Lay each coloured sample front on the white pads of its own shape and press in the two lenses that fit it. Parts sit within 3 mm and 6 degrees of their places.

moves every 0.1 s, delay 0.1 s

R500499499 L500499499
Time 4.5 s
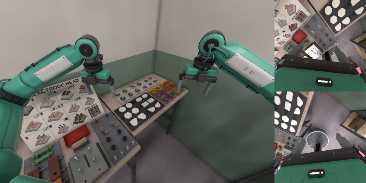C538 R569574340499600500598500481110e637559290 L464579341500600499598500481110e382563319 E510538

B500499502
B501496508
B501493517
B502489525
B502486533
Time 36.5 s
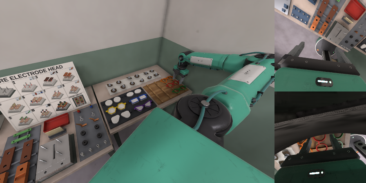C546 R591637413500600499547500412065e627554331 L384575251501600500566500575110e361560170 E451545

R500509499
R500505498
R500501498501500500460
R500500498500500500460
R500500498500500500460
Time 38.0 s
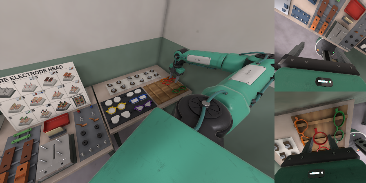C546 R578630409500600500547500412052e627554331 L384575251501600500566500575110e361560170 E451545

R447499479
R447499479
R448499478e486506519
R448499478e483507521
R447498478e479506524
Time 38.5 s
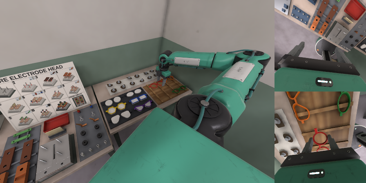C546 R550630398500600500547500412052e621555339 L384575251501600500566500575110e361560169 E451545

R448499478
R448499478
R448499479
R448499479
R448499478
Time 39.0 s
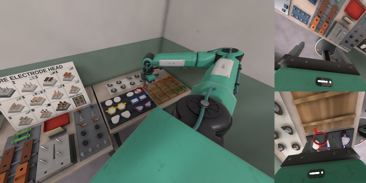C546 R522630387500600500547500412052e609558352 L384575251501600500566500575110e361560169 E451545

R448499478
R448499479
R448499479e455504525
R448499479
R448499479
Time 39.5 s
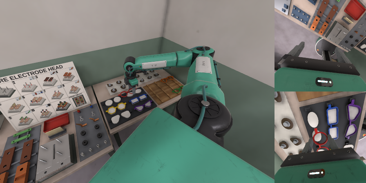C546 R494630377501600500547499412052e588561366 L384575251501600500566500575110e362560169 E451545

R450503479
R454507481
R465511485
R480514491
R493512496
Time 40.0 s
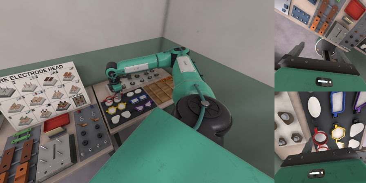C546 R471634368501600500547499412052e564565374 L385576251501600500566500575110e362560169 E451545

hold
hold
hold
hold
R500503499
R500507499
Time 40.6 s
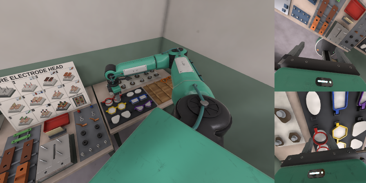C546 R470636368500600500547500412052e562567375 L385575251501600500566500575110e362560169 E451545

R500508499
R500507499
R501505499
R501504499
hold
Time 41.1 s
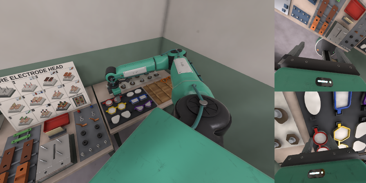C546 R469640368500600500547500412052e561568375 L385575251501600500566500575110e362560169 E451545

hold
R500501499500499500500
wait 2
R500500499500500500515
R500500499500500500512
R500499499
R501496499
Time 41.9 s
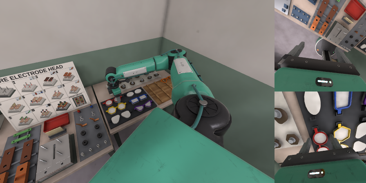C546 R469641368500600500547500412064e561568374 L385575251501600500566500575110e362560169 E451545

R502487499e500492501
R505477501500500500504
R518472509
R533474518
R544482524
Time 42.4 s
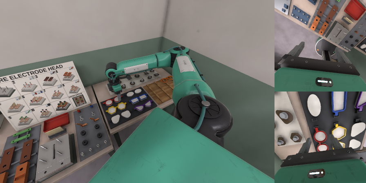C546 R473632369500600500547500412068e566564374 L385575251501600500566500575110e362560169 E451545

R548492526
R549498527
R549499527
R550499526
R550499526
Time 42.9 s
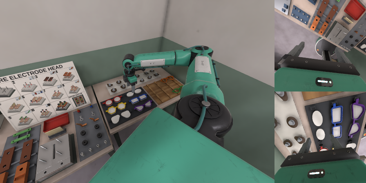C546 R497628383500600499547500412068e589561366 L384575251501600500566500575110e362560169 E451545

R549499527
R549499527
R549499526
R549499526
R549498527
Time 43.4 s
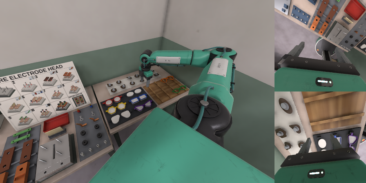C546 R524628397499600499547500412068e606558354 L384575251501600500566500575110e361560169 E451545

R549498527
R549499526
R549499526
R549499526e510500491
R549499526e507502494
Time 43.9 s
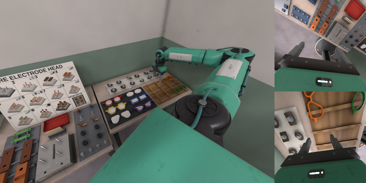C546 R550628412499600500547500412068e615556346 L384575251501600500566500575110e361560169 E451545

R550499527e505502497
R549500526
R545504524
R540509521
R526512514
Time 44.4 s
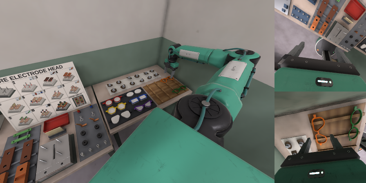C546 R576630426499600500547500412068e617556344 L384575251501600500566500575110e361560169 E451545

R513513506
R503508501
R501502499
hold
hold
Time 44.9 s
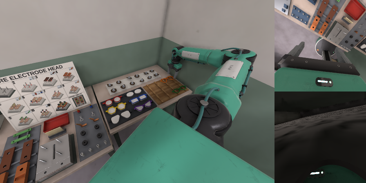C546 R583635430499600500547500412068e616556345 L384575251501600500566500575110e361560169 E451545

hold
hold
R499498499
R499498498
hold
hold
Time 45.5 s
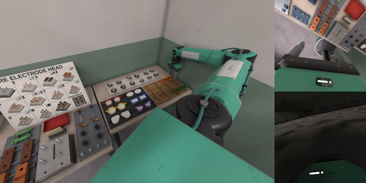C546 R583635430499600500547500412068e616556345 L384575251501600500566500575110e361560169 E451545

hold
R500506498500501499496
R500514498
R500515498
R500511499
R500507499
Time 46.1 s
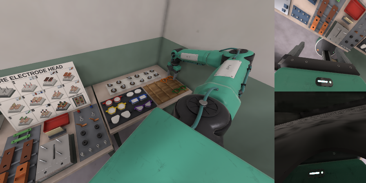C546 R583640430500600500546500411064e615556346 L384575251501600500566500575110e361560169 E451545

R500503498500500501460
R500500498500500501460
R500499499500500500490
R500499499500500500490
R500499499500500500490
hold
R500498499
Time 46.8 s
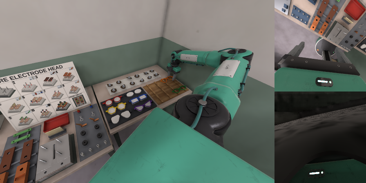C546 R583642430500600500547500411051e614557347 L384575251501600500566500575110e361560169 E451545

R500489499
R497479497
R487473486
R477473474501500500500e513500488
R468480466
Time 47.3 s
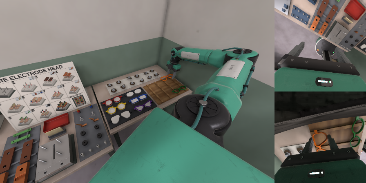C546 R579634426500600500547500411051e616556344 L384575251501600500566500575110e361560169 E451545

R464490462
R462497461
R462499461
R462499460e502503499
R462499460
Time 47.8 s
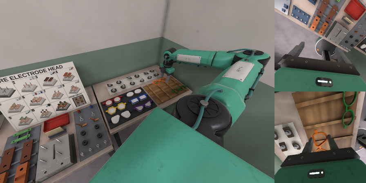C546 R560630407500600501547500411051e621555339 L384575251501600500566500575110e361560169 E451545

R463499460
R463499460
R462499461
R462499461
R463499460
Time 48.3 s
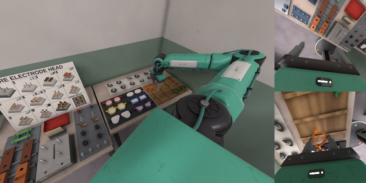C546 R539630387500600500546500411051e620555341 L384576251501600500566500575110e361560170 E451545

R462498460
R462499461
R463499461
R463499461
R463499461500500501500
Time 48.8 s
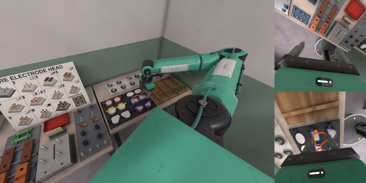C546 R519630366501600500546500411051e611557350 L384576251501600500566500575110e361560169 E451545

R463499461
R463499461
R463500461e454507528
R463501461
R466504465
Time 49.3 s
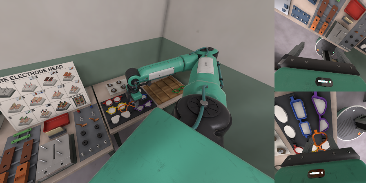C546 R499630346500600501546500411051e592561364 L384575251501600500566500575110e361560169 E451545

R472510469
R482513480
R492513490
R498509497
hold
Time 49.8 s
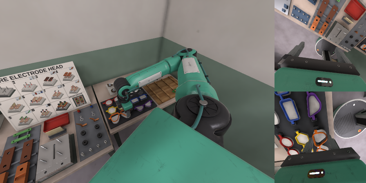C546 R488636335501600500546500411051e573566372 L385575251501600500566500575110e362560169 E451545

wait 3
R501499499
R502499499
hold
R501500500
hold
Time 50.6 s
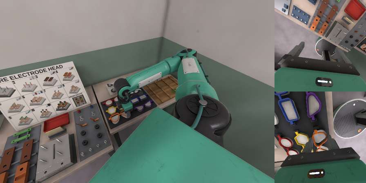C546 R488636336500600500546500411051e573567372 L384575251501600500566500575110e362560169 E451545

hold
R501503499
R501507499
R501508499
R501506499
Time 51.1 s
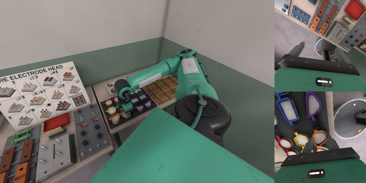C546 R489638336500600500546500411051e573567372 L384575251501600500566500575110e362560170 E451545

R500504499
R500503499
R501502499
hold
hold
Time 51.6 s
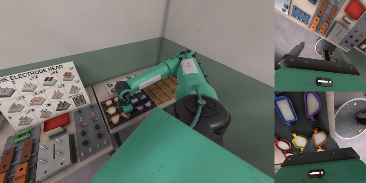C546 R489641336500600500546500411051e573568372 L384575251501600500566500575110e362560170 E451545

R501500499500500500514
R501499499500500500512
hold
R500497499
R501488500
R504478502500500500505
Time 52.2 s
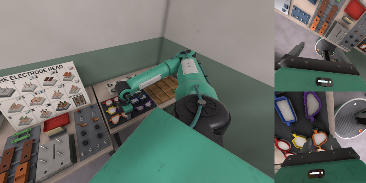C546 R489640336500600500546500411063e573568372 L384575251501600500566500575110e362560169 E451545

R517473509
R532474517
R543482523
R547492525
R548498526
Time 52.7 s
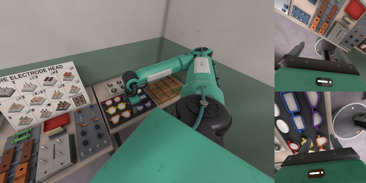C546 R500629342499600500546500411068e590562365 L385575251501600500566500575110e362560169 E451545

R548499526
R548499526
R549499527e541491461
R549499526e536493460
R548499526e529495463
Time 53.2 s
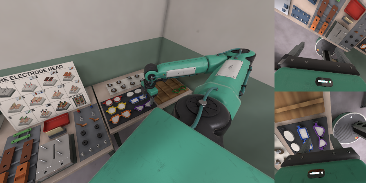C546 R526629356499600500546500411068e617556344 L384575251501600500566500575110e361560170 E451545

R548499526500499499500
R548499527
R548499527
R548499526e515496474
R549499526e512499477
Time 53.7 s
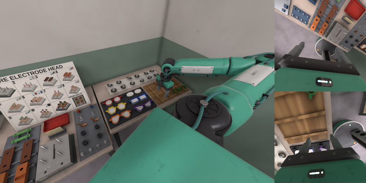C546 R552629371499600499547500412068e630552325 L384575251501600500566500575110e361560170 E451545

R549499526e508498482
R549500526e507499484
R548499526e505499488
R548499526e504500491
R548500526e502500496
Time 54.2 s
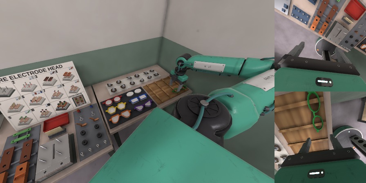C546 R578628385499600499547500412068e635550315 L384575251501600500566500575110e361560170 E451545

R544505524e500502501
R539509521e498502505
R525512513e498502505
R512513506e498503505
R503508501501500499500
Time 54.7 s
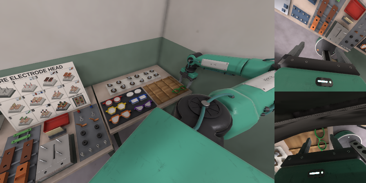C546 R599633397499600499547500412068e635552314 L384576251501600500566500575110e361560170 E451545

hold
hold
hold
hold
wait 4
R500506499500500500486
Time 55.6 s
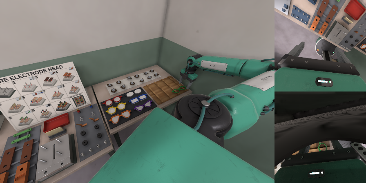C546 R600635397500600500547500412068e635552315 L384576251501600500566500575110e361560170 E451545

R500513500
R501515500
R500511499
R500507498
R500503498500500500460
